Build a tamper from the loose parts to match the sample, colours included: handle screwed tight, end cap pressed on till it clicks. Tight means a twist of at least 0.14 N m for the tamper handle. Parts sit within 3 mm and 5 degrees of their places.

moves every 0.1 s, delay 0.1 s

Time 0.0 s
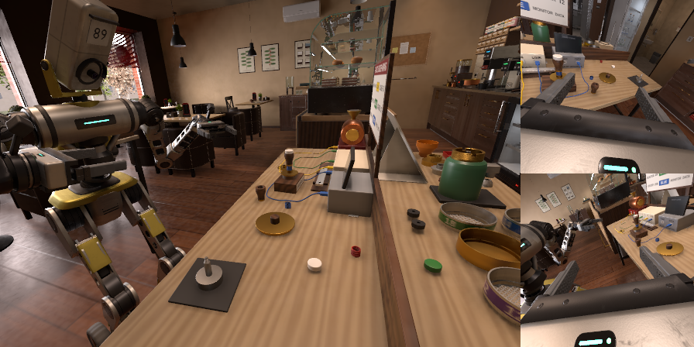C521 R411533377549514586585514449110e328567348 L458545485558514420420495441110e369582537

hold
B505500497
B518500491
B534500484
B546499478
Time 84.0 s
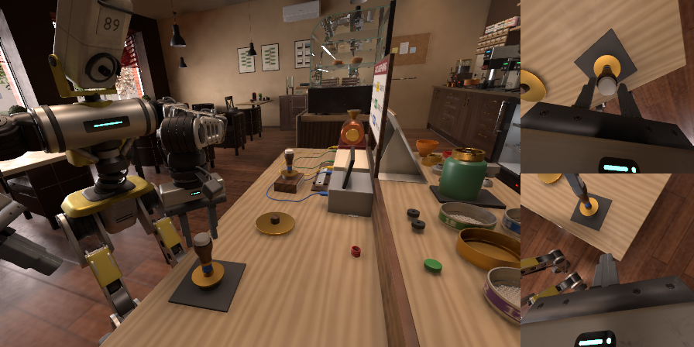C521 R419559319554582521536500407000e321535318 L465572349500600500410500456040e461526421

L500494500
hold
hold
L500500500500500500460
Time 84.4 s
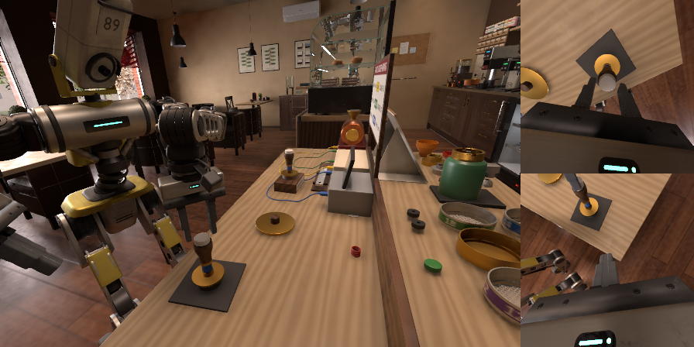C521 R419559319554582521536500407000e321535318 L465569349500600500410500456040e461525421

hold
hold
hold
hold
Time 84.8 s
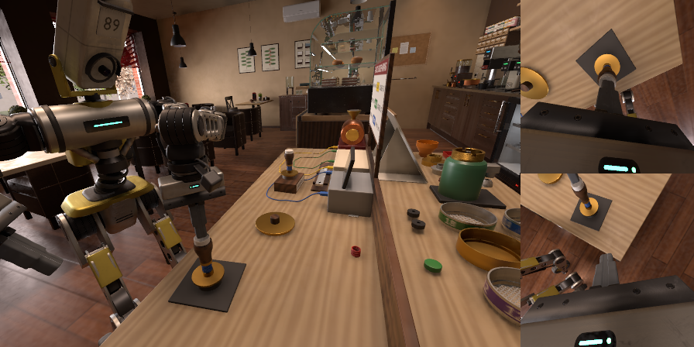C521 R419559319554582521536500407000e321535318 L465569349500600500410500456000e461525421

L500503500
L500506500
L500508500
L500510500
L500514500
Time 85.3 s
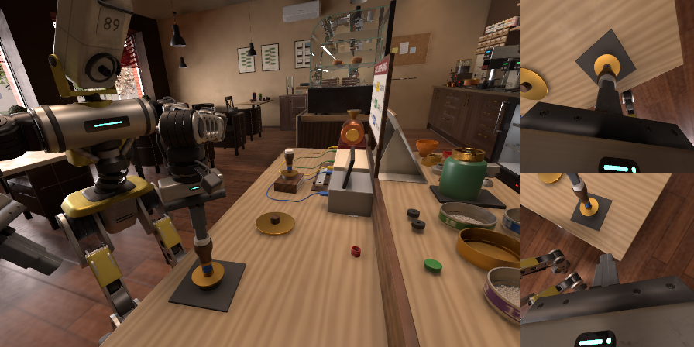C521 R418559319554582521536500407000e321535318 L465570349500600500410500456000e461526421

L500518500
L501519500
hold
hold
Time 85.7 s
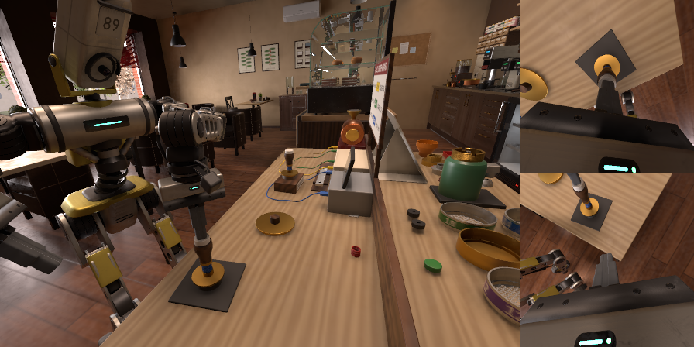C521 R418559319554582521536500407000e321535318 L465570349500600499410500456000e461526421

L500518500
L500514500
L501508500
L500503500
L500499500
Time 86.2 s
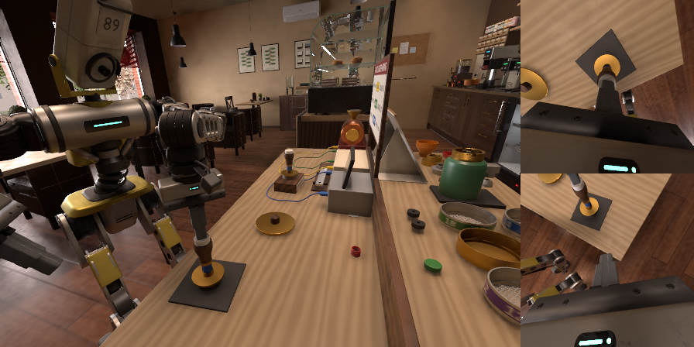C521 R418559319554582521536500407000e321535318 L465570349500600500410500456000e461526421

L500498500
hold
L500499500
hold
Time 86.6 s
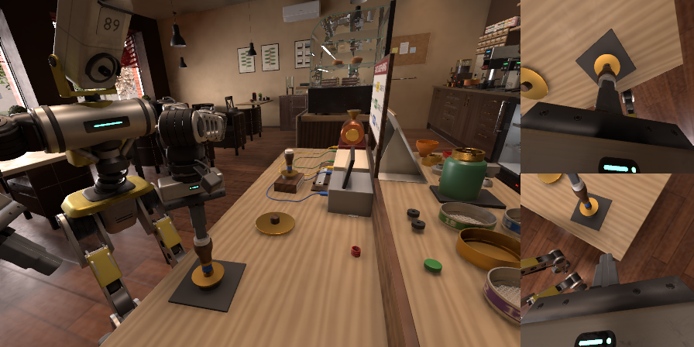C521 R418559319554582521536500407000e321535318 L465570349500600500410500456000e461525421

L500500500500500500540
L500500500500500500540
L500500500500500500523
hold
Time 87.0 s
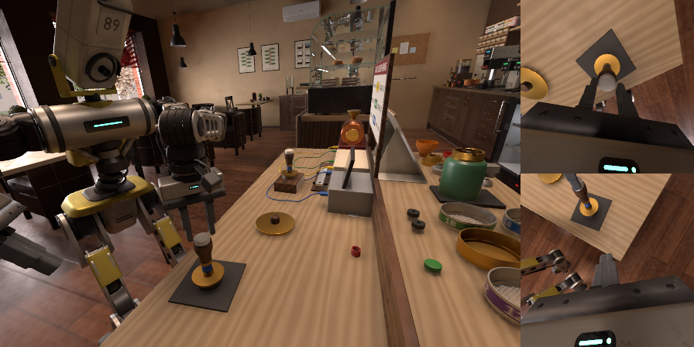C521 R419559319554582521536500407000e321535318 L465570349500600500410500456040e461525421

hold
L500503500
L500506500
L500507500
L500506500
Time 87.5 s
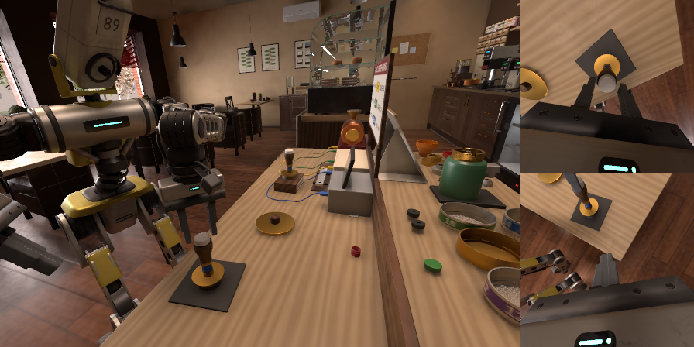C521 R419559319554582521536500407000e321535318 L465571349500600500410500456041e461526421

L500504500
hold
hold
L500500500500500500460
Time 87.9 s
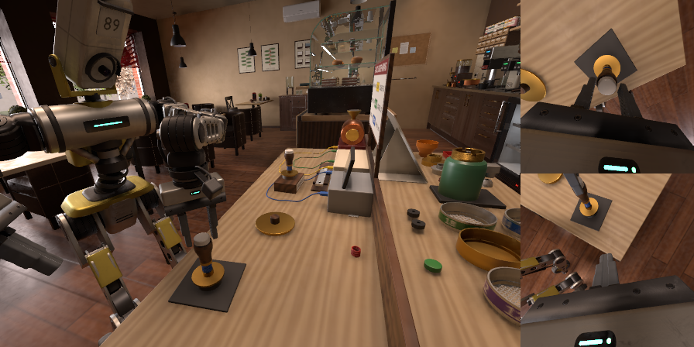C521 R419559319554582521536500407000e321535318 L465572349500600500410500456041e461527421

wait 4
L500498500
L500496500
hold
hold
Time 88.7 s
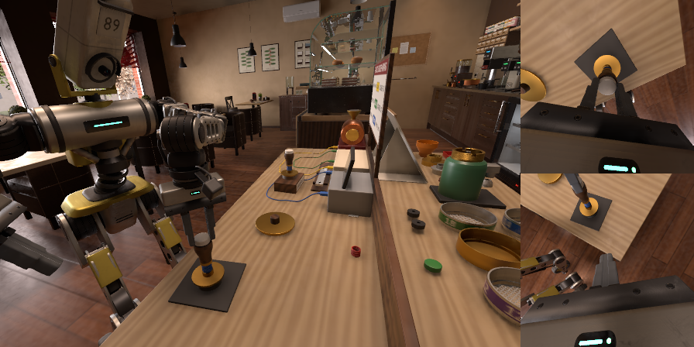C521 R419559319554582521536500407000e321535318 L465572349500600500410500456030e461527421

hold
L500499500
L500501500
L500501500
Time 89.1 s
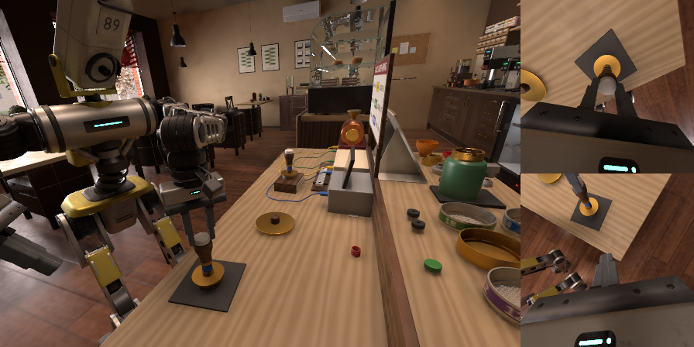C521 R419559319554582521536500407000e321535318 L465572349500600500410500456030e461527421

hold
hold
L500500500500500500515
L500500500500500500510
hold
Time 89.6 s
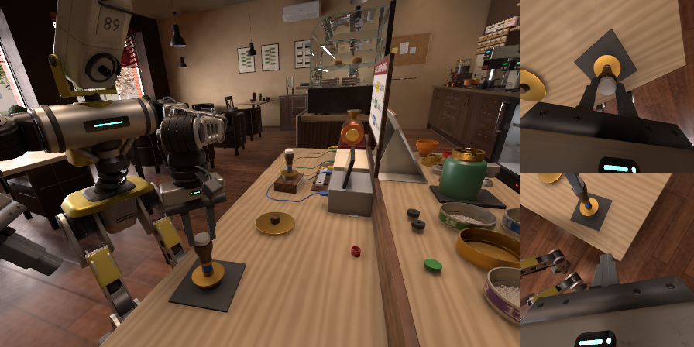C521 R419559319554582521536500407000e321535318 L465572349500600500410500456045e461527421

L500501500
L500497500
L500491500
L500489500
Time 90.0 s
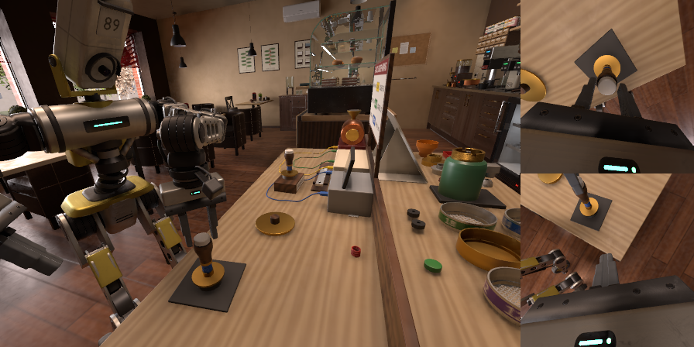C521 R419559319554582521536500407000e321535318 L465571349500600500410500456040e461526421

hold
hold
hold
hold
L500500500500500500460
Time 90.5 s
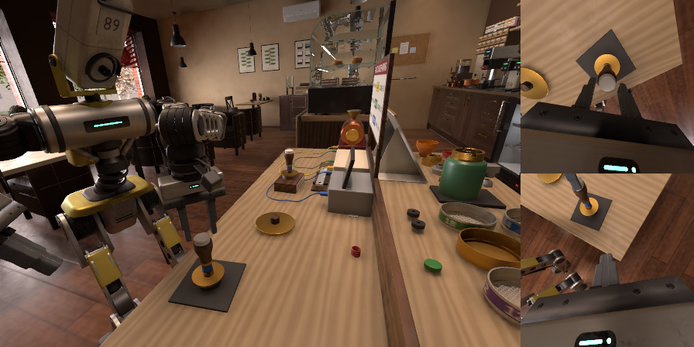C521 R419559319554582521536500407000e321535318 L465569349500600500410500456040e461525420

hold
hold
hold
L500501500
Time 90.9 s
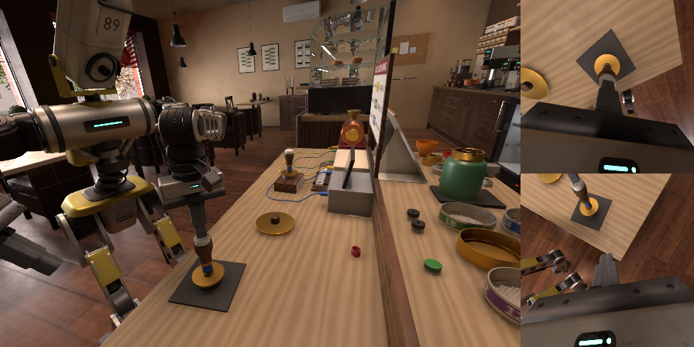C521 R419559319554582521536500407000e321535318 L465569349500600500410500456000e461525420

L500503500
L500506500
L500508501
L500510501
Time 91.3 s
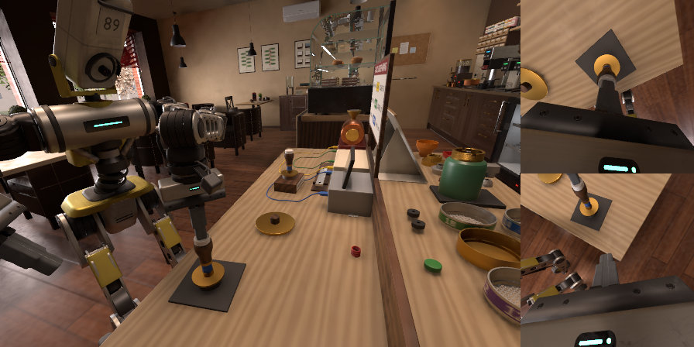C521 R418559319554582521536500407000e321535318 L465570349500600499410500456000e461526421

L500514501
L500518501
L500520501
L501522501
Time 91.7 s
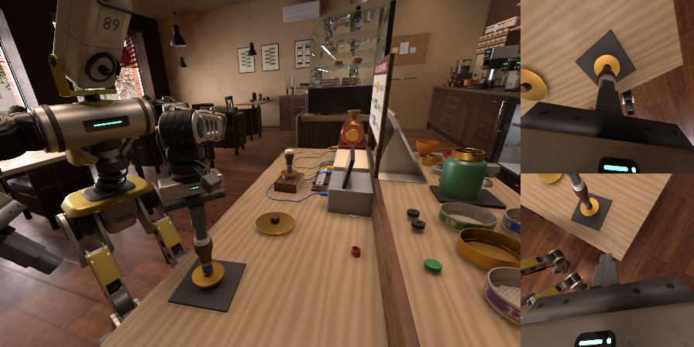C521 R418559319554582521536500407000e321535318 L465570349500600499410500456000e461526421

L501523501
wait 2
L501526501
L501529501
L501530501
L501529501
L500524501e499516501
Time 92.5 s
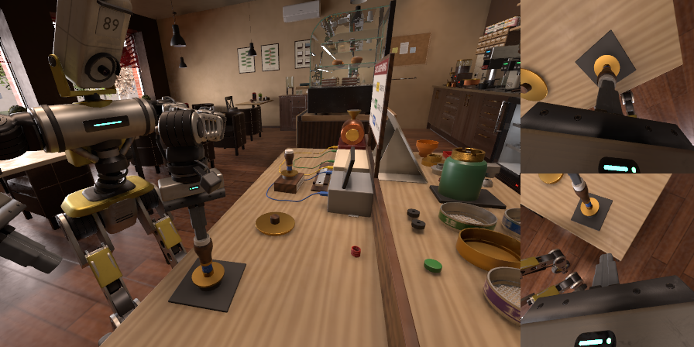C521 R418559320554582520536500407000e321535318 L465570349501600499410500456000e461526421

L500517501e499512499
L500511501e501504501
L500506501e501502500
L500501501
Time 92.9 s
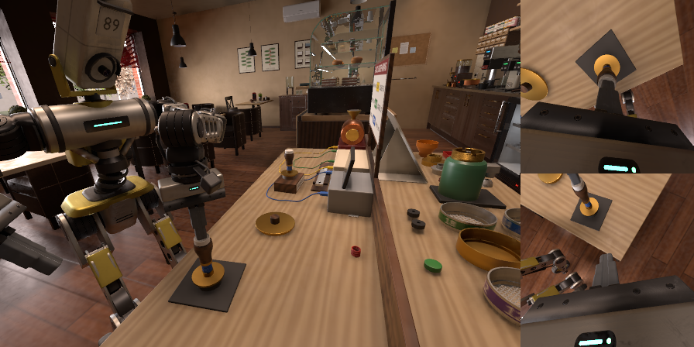C521 R418559319554582521536500407000e321535318 L465570349500600500410500456000e461526420

L500497500
L500496500
hold
hold
